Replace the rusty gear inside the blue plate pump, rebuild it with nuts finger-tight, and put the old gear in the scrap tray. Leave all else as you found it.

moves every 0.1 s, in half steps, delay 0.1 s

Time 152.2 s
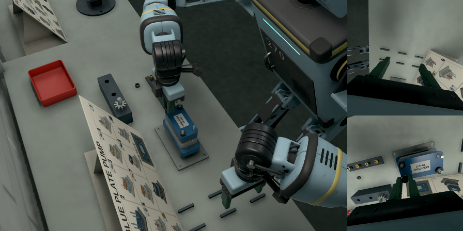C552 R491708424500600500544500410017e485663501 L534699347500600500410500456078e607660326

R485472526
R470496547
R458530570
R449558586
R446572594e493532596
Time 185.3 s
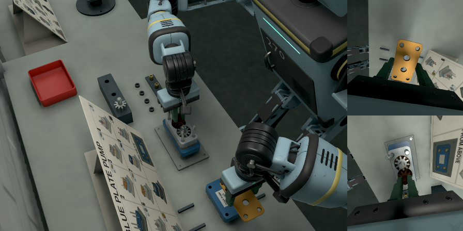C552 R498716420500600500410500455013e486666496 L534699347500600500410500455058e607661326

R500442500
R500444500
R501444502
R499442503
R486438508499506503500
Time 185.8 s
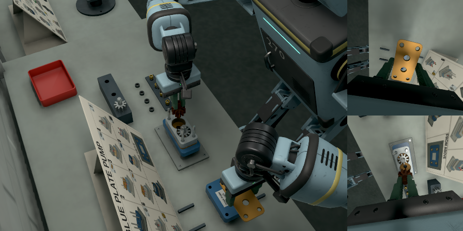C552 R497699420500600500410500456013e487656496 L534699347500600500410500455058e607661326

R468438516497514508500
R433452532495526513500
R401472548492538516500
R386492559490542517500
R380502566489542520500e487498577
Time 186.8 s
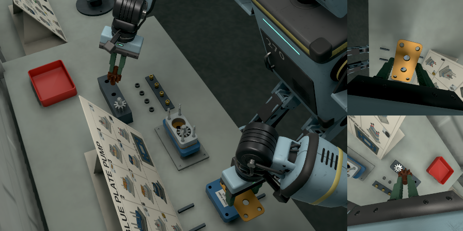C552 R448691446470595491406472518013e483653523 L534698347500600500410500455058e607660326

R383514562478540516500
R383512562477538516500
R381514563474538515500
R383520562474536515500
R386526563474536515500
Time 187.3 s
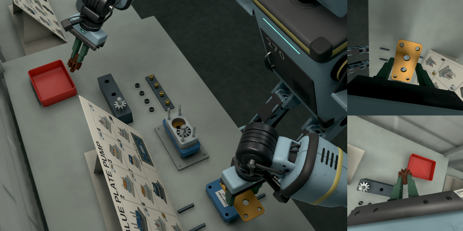C552 R412696466451586485427469561013e483661536 L534698347500600500410500455058e607660326

R392538558471534514500
R397552554469534515500
R417568541467534514500
R440574527467532514500
R466562512467530514500
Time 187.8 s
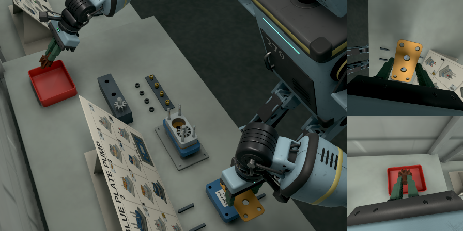C552 R387712480435574481455483588013e484672537 L534699347500600500410500455058e607660326

R485544500466528512500e505530517
R496526495473520509500
R499514498483514505500
hold
R501502497496502502500
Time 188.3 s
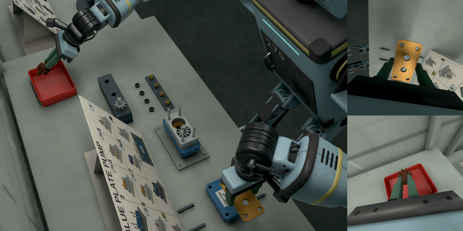C552 R385719480427565479471499596013e485678540 L534698347500600500410500455058e607661326

hold
hold
R501516502
R501534502
R501546502
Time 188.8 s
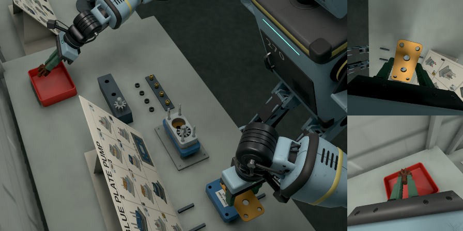C552 R385723480427565478472500596013e485680540 L535699347500600500410500455058e607661326

R500548500
R500544500
R500536500
R501524502
R500516500500500500523
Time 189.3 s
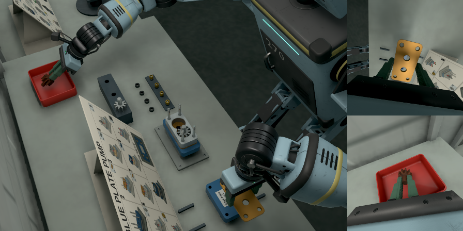C552 R385733480427564478471500596013e485684538 L534699347500600500410500455058e607661326

R500506500
hold
hold
hold
hold
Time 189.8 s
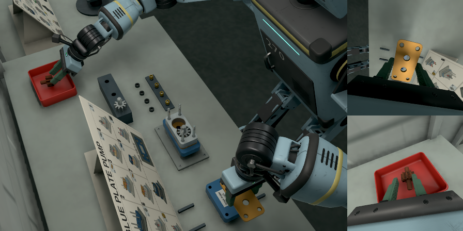C552 R385734480427564478472500596036e486685537 L534699347500600500410500455058e607661326

hold
R500484500
R500468500
R500458500
R500456500
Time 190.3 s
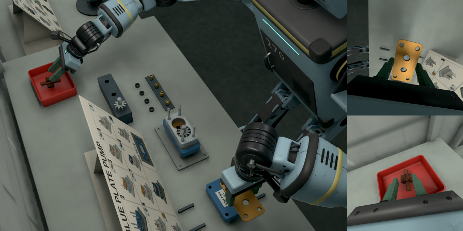C552 R385730480427564478472500596036e485684538 L534699347500600500410500455058e607661326

R503450501504498498500
R507446497508492499492
R532440482524480494500
R560440466540466492500e494446500
R585452449551454487500
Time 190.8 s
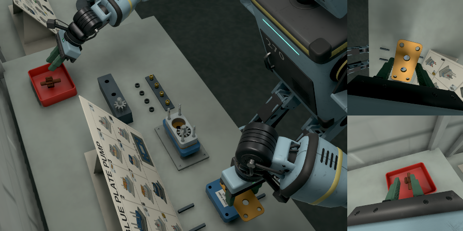C552 R392714476432571479457485589028e484673541 L534698347500600500410500455058e607660326

R602472442554446484500
R608490437553440482500
R610498436551436481500
R611504438548434480500
R610504436543432480500
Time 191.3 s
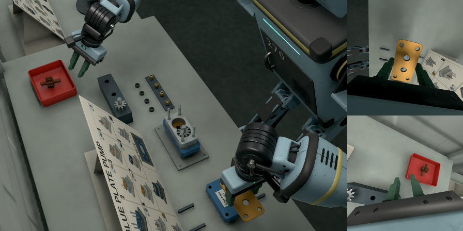C552 R420710459455588486415463538028e483664534 L534699347500600500410500455058e607660326

R609504435539430479500
R607506435536428476500
R597512442532426473500
R580520453528426473500
R552528474521426474500
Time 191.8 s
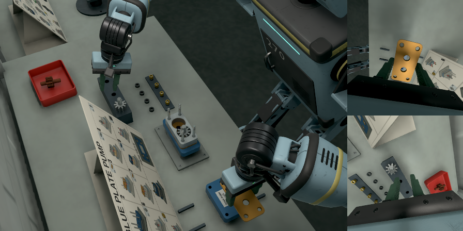C552 R446713443482598495408482465028e482662518 L535699347500600500410500455058e607660326

R529528492515430474500
R513522501510448478500
R504514500505466487500
R502508499502482495500
hold
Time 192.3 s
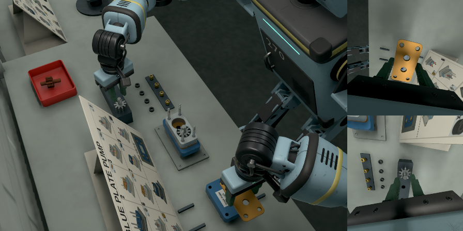C552 R450718442500600500430499429028e482665513 L534699347500600500410500455058e607660326

R501500502
hold
hold
R500504500
R500512500
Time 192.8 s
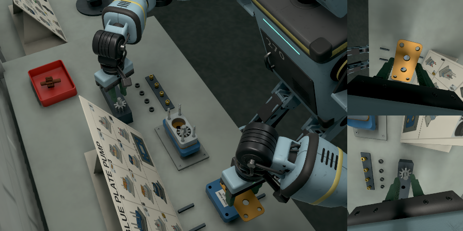C552 R451718442499600500430499428028e482665513 L535699347500600500410500455058e607660326

R501526502
R501534502
R498526501
R498512501
hold
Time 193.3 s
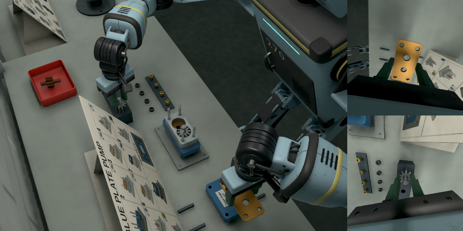C552 R450724442500600500430500428028e482668513 L534699347500600500410500455058e607660326

hold
R500500500500500500472
hold
hold
hold
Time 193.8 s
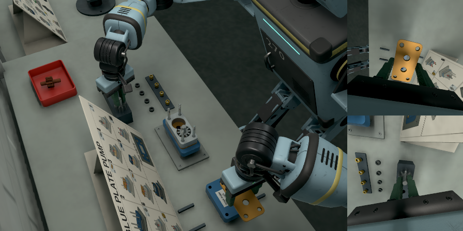C552 R450724442500600500430500428013e482668513 L535699347500600500410500455058e607660326

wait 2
R502482499
R502466499
R503452501
R506444500e500468500
R521426493500506500500e502458499
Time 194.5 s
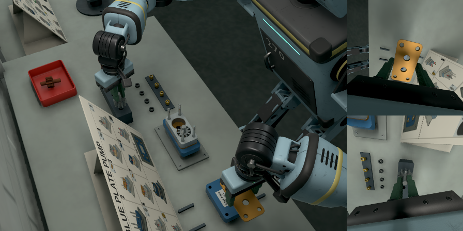C552 R451715442500600500430499428013e482663513 L534699347500600500410500455058e607660326

R541414483500512500500e504454494
R569420469500516500500
R594434456501518497500
R606444449502520499500
R608452448500520500500
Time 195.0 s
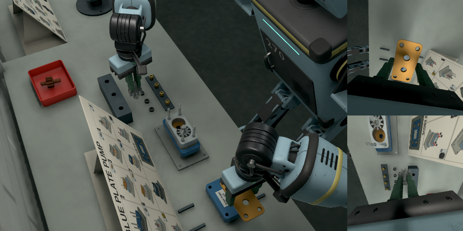C552 R471696433500600500420500440013e484653507 L534699347500600500410500455058e607660326

R611466449500520500500
R612480451499520498500
R590508462499518498500
R561534474500514500500
R531552487500508500500
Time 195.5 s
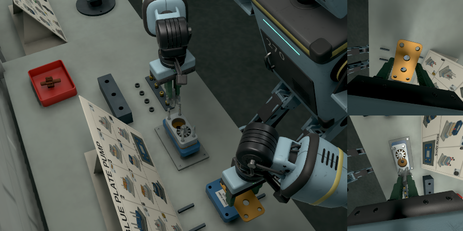C552 R495693422500600500412500453013e487649498 L535699347500600500410500455058e607660326

R509558496
R501558502
R501558502e495524504
R500550500
R500540500
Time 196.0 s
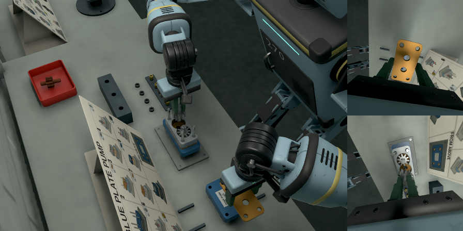C552 R498710421500600500410500455013e486658497 L534699347500600500410500455058e607661326

R500526500
R500514500
hold
R502500499
hold
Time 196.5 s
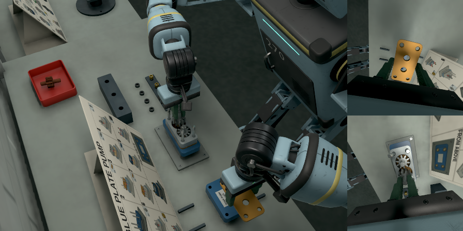C552 R498714420500600500410500455013e486660496 L534699347500600500410500455058e607661326

hold
R499502498
R497506499500498500500
R499512498
R500514500
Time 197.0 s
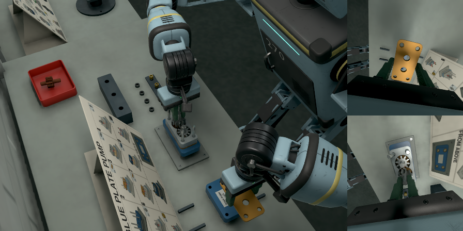C552 R498716420500600500411500455013e486661496 L534699347500600500410500455058e607661326

R500510500
R501506502
hold
hold
hold
R502510499
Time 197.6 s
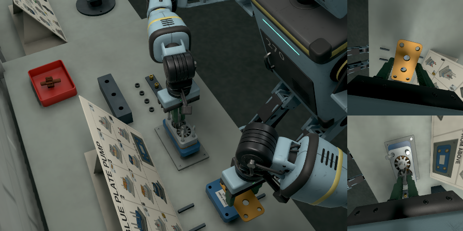C552 R498718420500600500411500455013e486662496 L534699347500600500410500455058e607661326

R502522499
R500518500
R500508500500500500515
R500502500
hold
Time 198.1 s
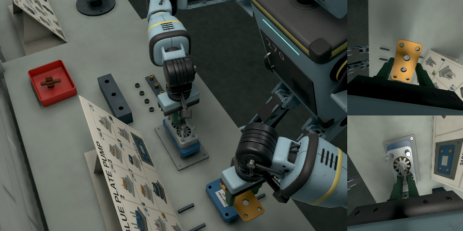C552 R498721420500600500411500455028e486664496 L534699347500600500410500455058e607661326

hold
hold
hold
R499484503
R498468501
R500458500
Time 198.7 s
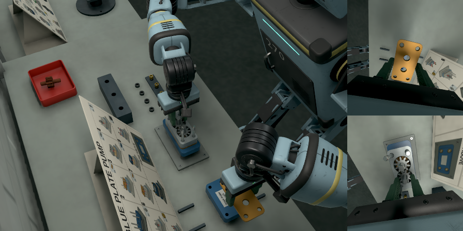C552 R497718420500600500411500455028e486662496 L534699347500600500410500455058e607661326

R501456502 L499498503
R500454500 L490498517
R497454503500502500500 L478500540
R488452522500512500500 L463500567
R475452545500526500500 L454500587e430492519
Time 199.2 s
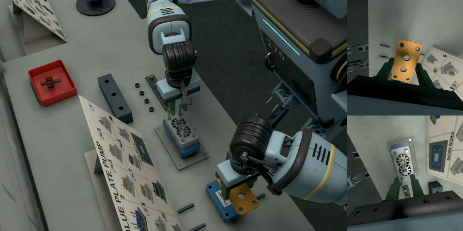C552 R497705422499600500409499458028e486656498 L530699355500600500410500455058e600660327

R461462573499540498500 L451498594e420486527
R450472593499554498500 L450498597e418488532
R445482606500560500500 L450502597e418494537
R444484608502560499500 L450504599e415494545
R444480610502560499500 L451500596e419492549
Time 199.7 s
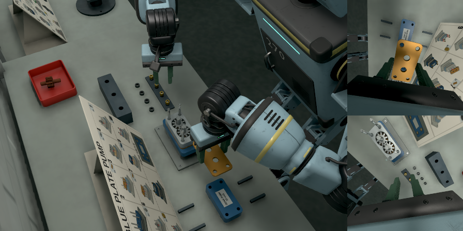C552 R484698447500600500400500506028e483652523 L516700382500600499410500455058e578658337

R445478612500560500500 L453500596e421494555
R446482614500560500500 L452500598e425494560
R447484607502560499500 L451500596e429494564
R453490596502560499500 L455506588e435500566
R461498583501560502500 L461514577e449502558
